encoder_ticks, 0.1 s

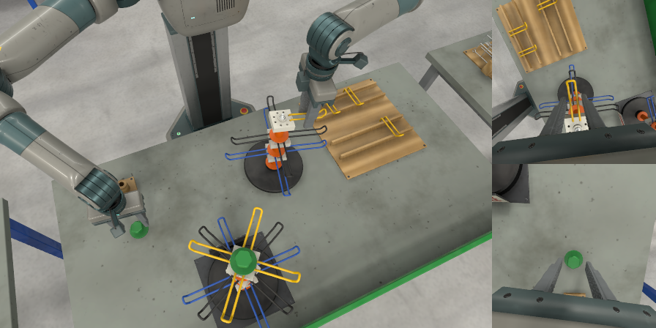R joints 91 60 -110 95 -92 70 -138, 592 -445 50, 0 0 -100, -12 -99 0, 57. L joints 103 29 -93 105 -79 90 153, 570 94 260, 0 0 -100, 97 -23 0, 38. Torso joints 722. Base. Camera 975 -267 944, -43 20 -88, 40 92 1
3085,2736,791,3131,1006,2849,473,57,3216,2372,986,3242,1152,3068,3789,38,722,0,0,2048

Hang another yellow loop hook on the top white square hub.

3085,2736,791,3131,1006,2849,473,57,3217,2373,987,3242,1153,3069,3789,38,722,0,0,2048
